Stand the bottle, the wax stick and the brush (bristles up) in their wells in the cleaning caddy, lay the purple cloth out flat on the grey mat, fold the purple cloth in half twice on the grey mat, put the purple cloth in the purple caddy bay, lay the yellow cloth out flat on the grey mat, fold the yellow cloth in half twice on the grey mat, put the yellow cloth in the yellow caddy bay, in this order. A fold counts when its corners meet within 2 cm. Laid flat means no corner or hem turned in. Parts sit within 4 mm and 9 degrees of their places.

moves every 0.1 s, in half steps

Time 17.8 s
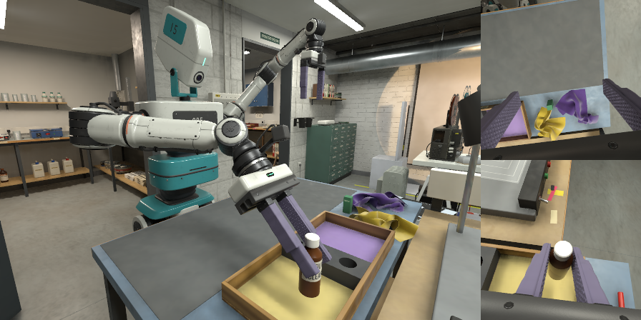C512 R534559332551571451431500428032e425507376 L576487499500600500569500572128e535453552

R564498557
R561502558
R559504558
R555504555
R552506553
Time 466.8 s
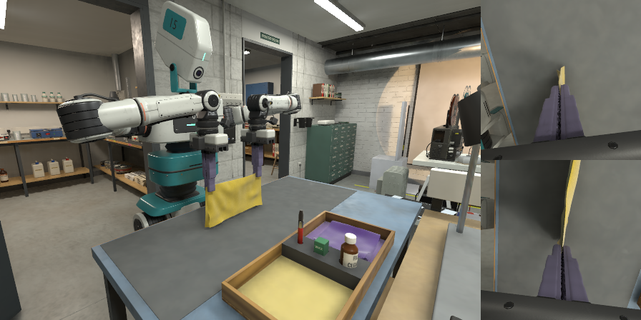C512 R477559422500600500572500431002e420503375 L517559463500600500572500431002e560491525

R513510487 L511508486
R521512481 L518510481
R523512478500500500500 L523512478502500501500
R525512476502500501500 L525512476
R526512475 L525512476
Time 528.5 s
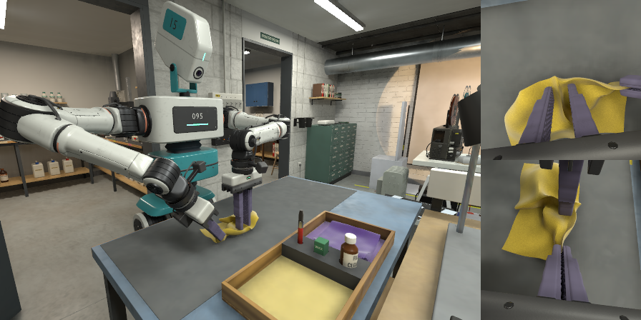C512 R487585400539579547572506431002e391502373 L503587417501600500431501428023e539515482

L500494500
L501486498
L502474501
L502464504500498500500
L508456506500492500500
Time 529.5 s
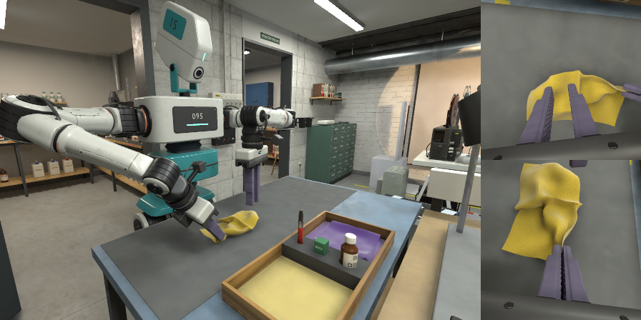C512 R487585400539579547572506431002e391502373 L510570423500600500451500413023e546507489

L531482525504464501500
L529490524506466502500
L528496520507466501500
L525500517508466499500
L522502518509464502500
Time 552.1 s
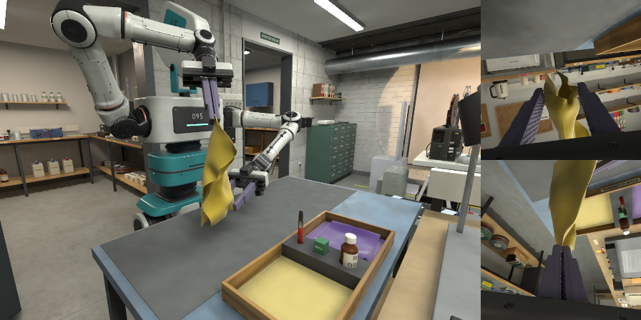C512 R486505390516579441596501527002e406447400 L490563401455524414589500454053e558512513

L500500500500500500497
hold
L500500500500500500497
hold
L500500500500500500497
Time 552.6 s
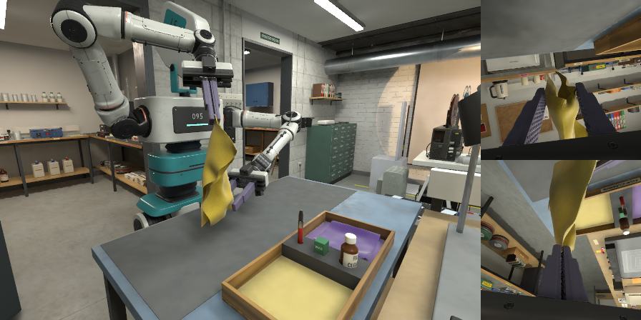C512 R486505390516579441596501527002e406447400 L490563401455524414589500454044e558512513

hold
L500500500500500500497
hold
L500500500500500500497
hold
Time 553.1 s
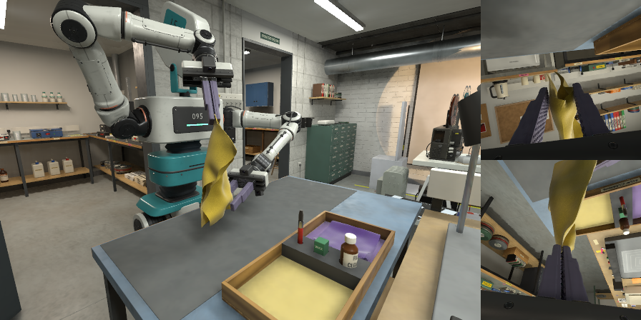C512 R486505390516579441596501527002e406447400 L490563401455524414589500454038e558512513

L500500500500500500497
hold
L500500500500500500497
hold
L500500500500500500497
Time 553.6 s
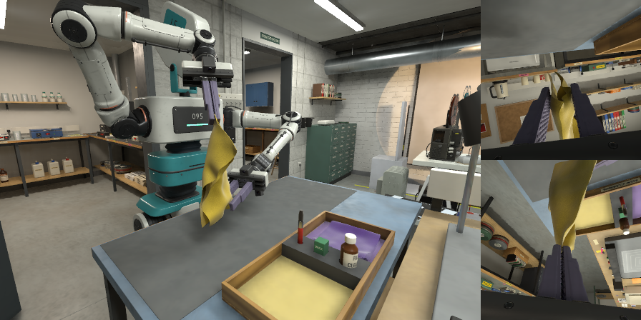C512 R486505390516579441596501527002e406447400 L490563401455524414589500454032e558512513

hold
L500500500500500500497
hold
L500500500500500500497
hold
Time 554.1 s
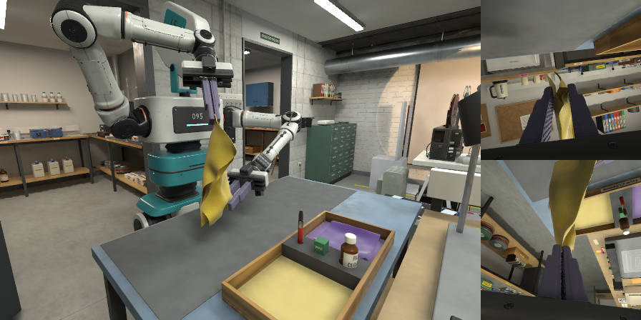C512 R486505390516579441596501527002e406447400 L490563401455524414589500454023e558512513

L500500500500500500497
hold
L500500500500500500497
hold
L500500500500500500497
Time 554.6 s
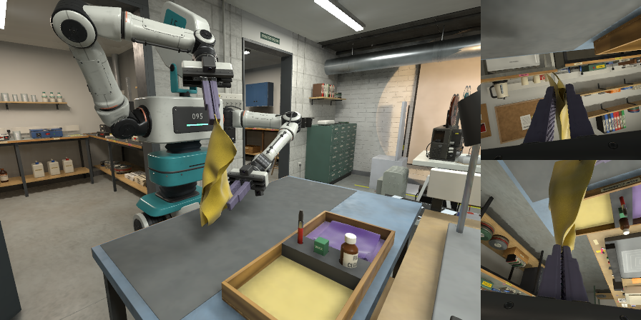C512 R486505390516579441596501527002e406447400 L490563401455524414589500454014e558512513

hold
L500500500500500500497
hold
L500500500500500500497
hold
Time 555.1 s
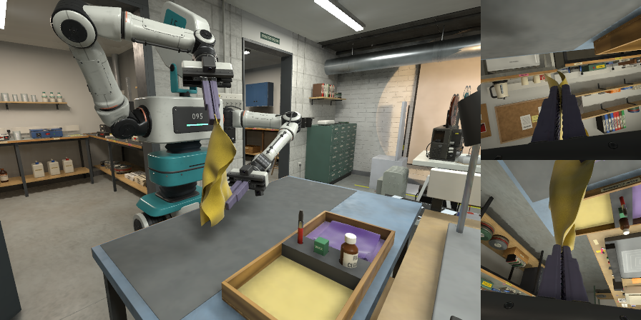C512 R486505390516579441596501527002e406447400 L490563401455524414589500454005e558512513

L500500500500500500497
hold
hold
hold
hold
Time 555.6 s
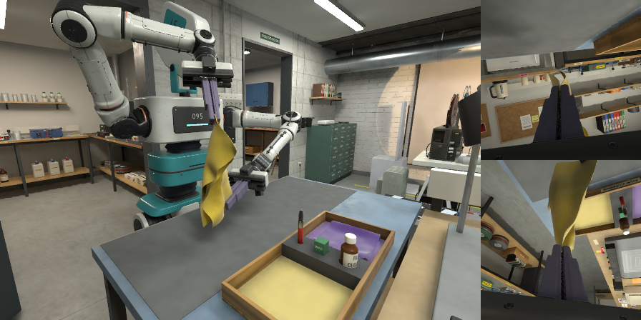C512 R486505390516579441596501527002e406447400 L490563401455524414589500454002e558512513

L500500500500500500508
hold
hold
hold
hold
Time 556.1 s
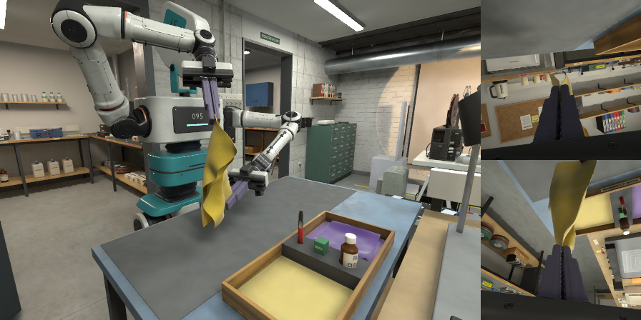C512 R486505390516579441596501527002e406447400 L490563401455524414589500454002e558512513

hold
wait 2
L502500501500500500505
R499502502501502498500 L502502504503500500500
R497504503504504498500 L504502508504502498500
R493508505507508498500 L509502518508502494500
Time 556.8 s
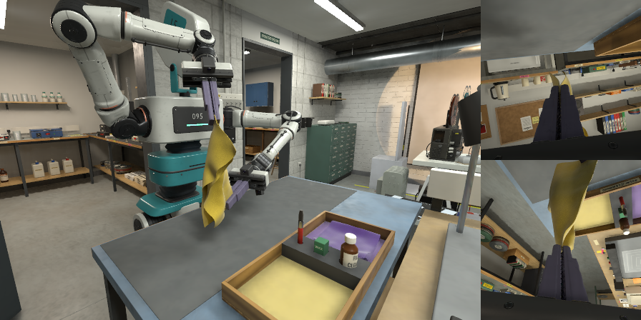C512 R486506390516580442597500526002e406447400 L491563402455526415588500453002e559511514

R491512508511510499500e496500502 L514504527512502492500
R490516510515512497500 L516504534516504490500
R491518511517516495500 L515504538519506487500
R490520512517516495500 L520502539520504485500
R489520514517516495500 L521502540519504487500
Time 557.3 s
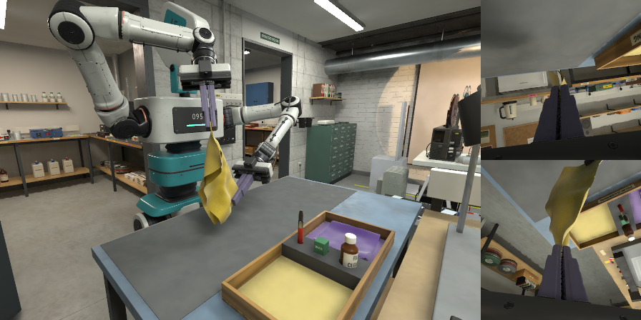C512 R483510393512587451599494512002e405449399 L495564411456543421587498450002e558493517

R490522515519516495500 L520502542519506487500
R491524514518516497500 L520502542519506487500
R490526512518518497500 L520500539520504485500
R489526514517518495500 L517500539520504485500
R489526514517516495500 L517500539520504485500
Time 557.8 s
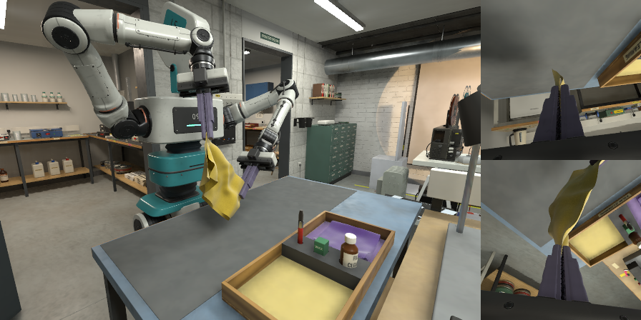C512 R480517397508593465599489495002e404452395 L501564423460562432584496446002e554475521

R492524516519516495500 L515500538520504488500
R493524515519516495500 L517498537520504488500
R490526515517516495500 L517496537519504487500
R492528516517518495500e489510491 L514494537519506487500e481468513
R492528516518518497500 L514496537520506485500e489478514
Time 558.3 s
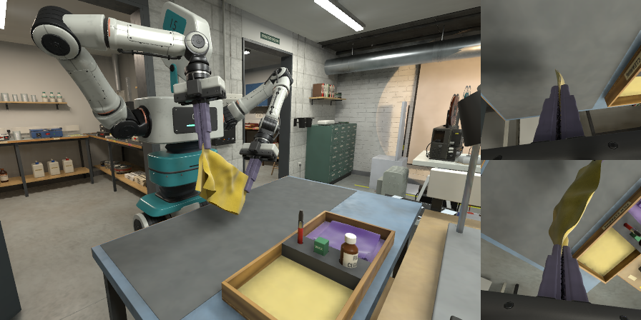C512 R478524401508598480596487477002e401456392 L505563434466577447581496442002e548464524

R493528518518516497500 L518496535520504485500
R493530518518516494500 L516496534519504487500e493488512
R493530518518516494500 L512494536519504487500e499496514
R495528519518516497500 L514494537519504487500
R496528520518516497500 L515494535520506488500e498496506
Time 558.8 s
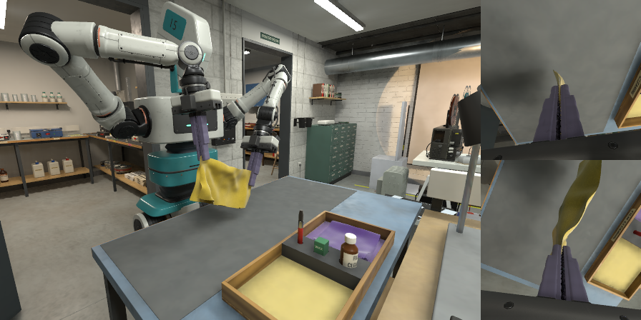C512 R476531406510599494591488461002e397460388 L509562443474588461579496439002e546460528

R496530520517518495500 L513494534521506486500e502502504
R495532519517518495500 L513492534520504485500e502502501
R495534519517516495500 L512490533519504487500e500500500
R495534522518516494500 L510488532519504487500e501500496
R497532523519516495500 L512490530519504487500e501502493
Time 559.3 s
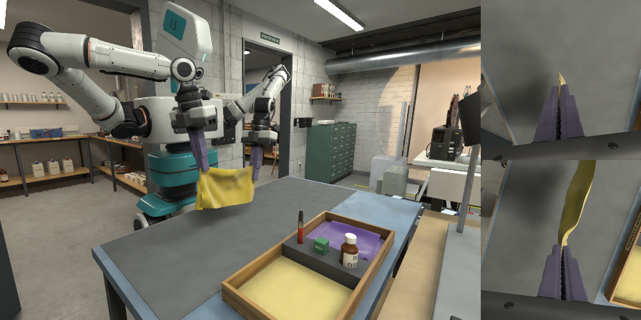C512 R475541412515598510582493444002e393466384 L513559453486597481575498434002e546460529

R498530524518516497500 L512490530519504487500e499500489
R498532524517516495500 L510490529519504487500
R499528520514514496500 L509490528517504488500
R497524516513512497500 L507492523516504490500
R498516512510508498500 L506496515511502493500
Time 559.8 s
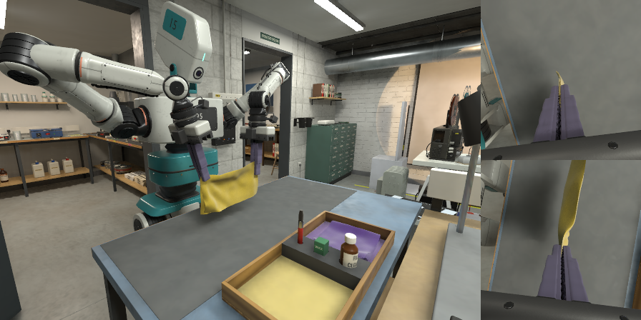C512 R474548418520596521574499433002e390472381 L515556460496600496573500432002e544458525

R499508507507506498500 L504498508505502497500
R500504503
L500500503
R500500500
L500500500
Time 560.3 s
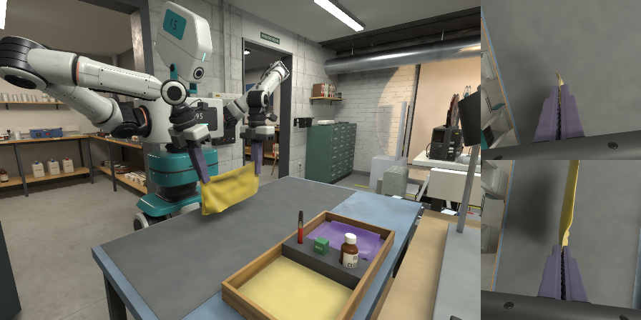C512 R474550419522594524572501430002e389473381 L516556462499600500572501431002e543457525

hold
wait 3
R500504500499500502500 L500504500
R501510498 L500510500
R501520496497500503500 L501520498
R501528496496500505500 L503530497
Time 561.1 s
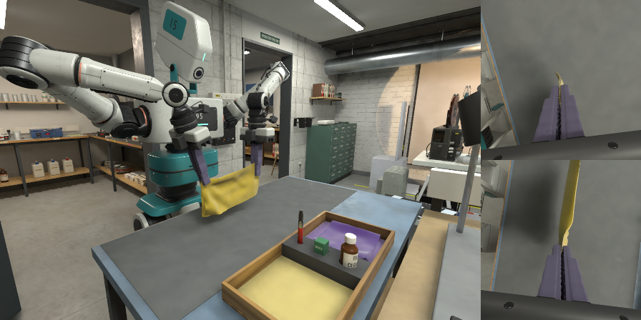C512 R474553419521595523572501431002e390473380 L516558462499600500572501431002e544458524

R502532494496500505500 L507534495502500501500
R508534491498500506500e527496499 L508534494503500503500e514526480
R513530484499500507500 L512534489505500504500e521538481
R515528481501500508500 L515530484505500504500
R520528478502500510500 L519526480505500507500
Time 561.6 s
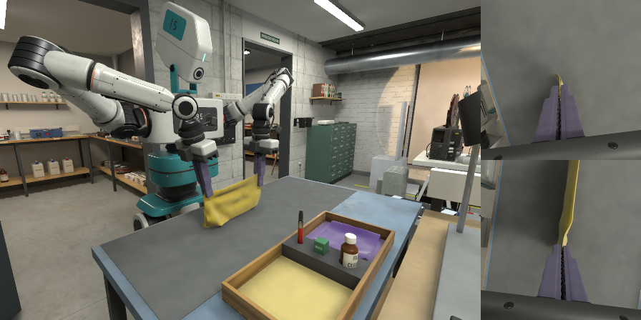C512 R477561416515596522572505431002e398474380 L519567459496600503572505431002e548466518

R523526475504500511500 L521524481506500508500
R523526475507500511500 L522524479508500509500
R522526476508500509500 L522524479508500509500
R522524476508500509500 L521524481509500508500
R522522476508500509500 L520522482511500509500
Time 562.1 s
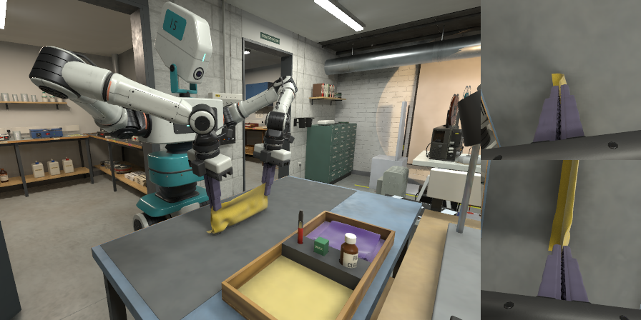C512 R483568409505596529571517432002e410480378 L525574453487599511571517432002e551475511

R522522479510500510500 L522522482510500510500
R524524481510502510500 L522522479510500510500
R525524479510502510500 L522522479510500510500
R523522478508500512500 L519524480510500510500
R522524479510500513500 L519524480510500510500
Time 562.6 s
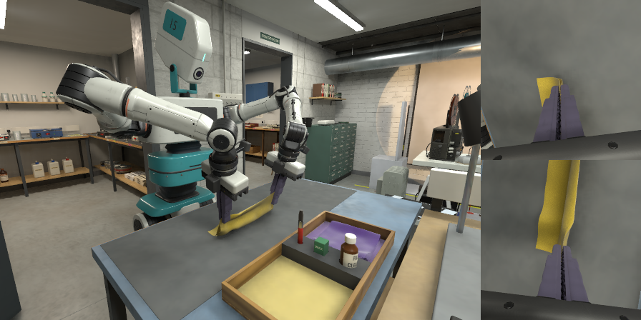C512 R490575403495592538568531434002e422488378 L530580448477595521569531434002e551486502

R522526479511500512500 L519522480512500510500e493554464
R522526476511500509500 L518518481511500512500
R522524476510500510500 L518516484510500510500
R520524478510500510500 L517512485509500508500
R520524478508500509500 L514510486509500508500
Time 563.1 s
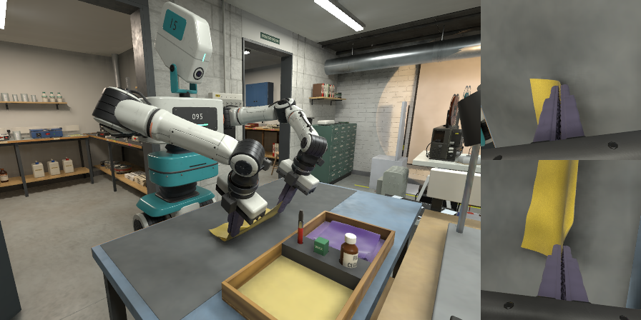C512 R496581397485586548564546438002e437499381 L535585443467589531565545438002e548499492

R519522480506500508500 L512508489506500508500
R515518484505500507500 L509506492508500506500
R512512489502500504500 L508502494505500504500
R506508492500500503500 L505502497503502503500
R503504497
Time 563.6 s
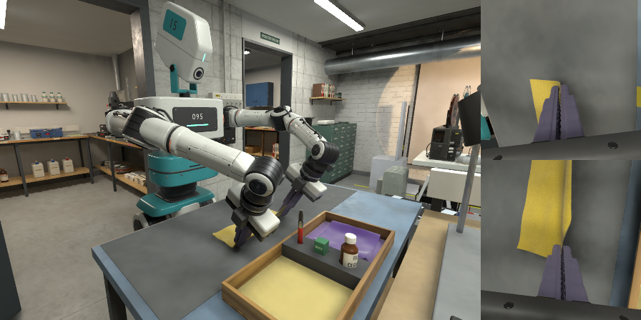C512 R500586394481583553561552441002e447508387 L538586440462585536561552441002e543506485

hold
L500500500
hold
R498500499500500500519 L500500500500500500519
hold
hold
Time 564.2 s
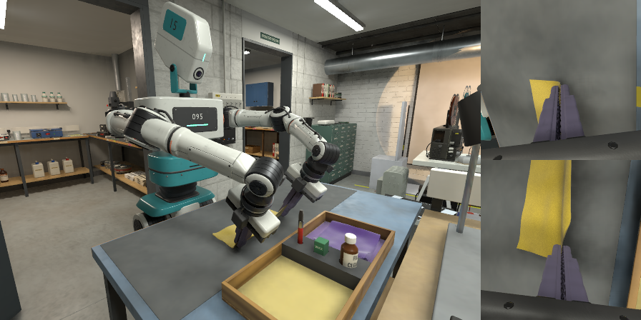C512 R500586393481583553561552440002e447509387 L538587440462585536561552441002e543507485

hold
hold
hold
L501498498
R501498498
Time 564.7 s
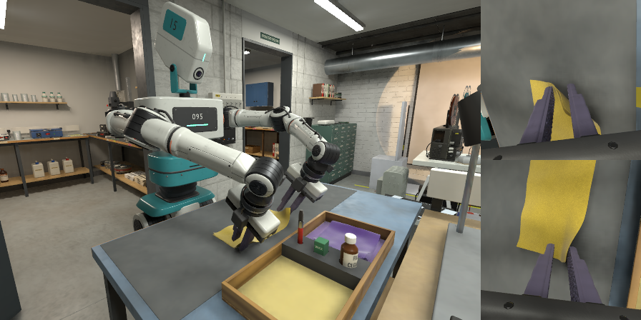C512 R500586393481583552561552440021e447509387 L538587440462585536561552441021e543507485

R501496498 L500498500
L500498500
L501498498
hold
hold
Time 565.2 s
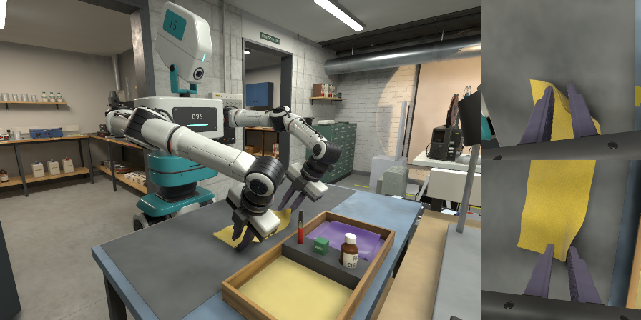C512 R500585393481583552561552440021e447508388 L538586440462585536561552441021e542507485

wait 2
R503500497 L503500497497500497500
R507500495497500497500 L506498492495500496500
R509498492494500495500 L513498487494498492500
R511498486492500491500 L518498481489498488500
R515498484490500490500 L522496476486500486500
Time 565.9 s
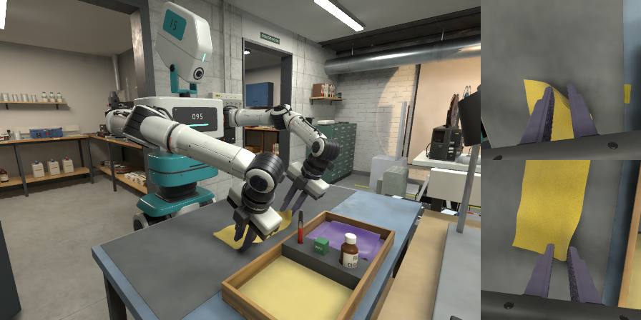C512 R502585391484586549563547439021e446507387 L541586437467589531565545438021e544504486

R517498483490500490500 L525496476486500486500
R518496481489500488500 L526498475484500485500e507474511
R518494481489500488500 L529496474484500485500
R515486484489500488500e485470493 L523486478486500486500
R511476486489500488500 L520476482489500488500
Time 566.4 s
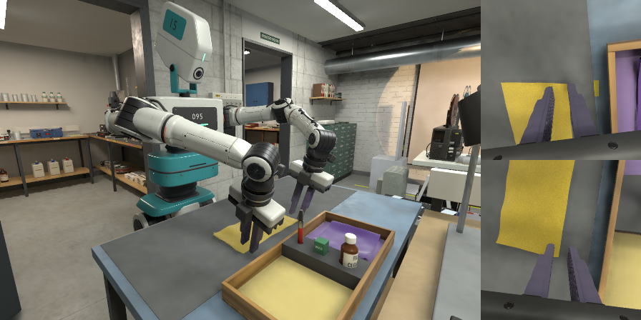C512 R507583387494591540568533435021e443502385 L548584431480596518569527433021e546498489

R506460489489500488500 L514460489492500491500
R501450493490500490500 L508448494494500495500
R499446494492500491500 L504444498495500496500e500460510
R498450496492500491500 L504450498498500496500
R498464496494500495500 L503462497
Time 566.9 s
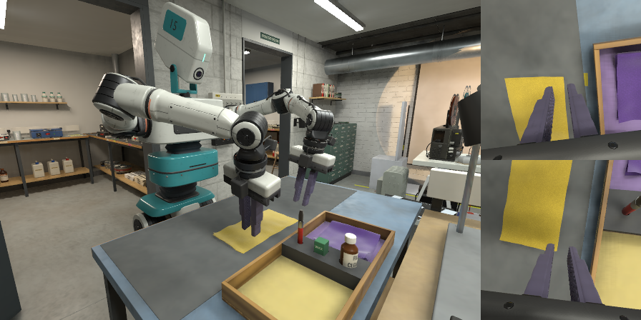C512 R507571384503595531571520432021e434490382 L550571429486598513571519432021e546489493

R500478497497500497500 L501476498498500499500
R501490498 L503490500
hold
hold
hold
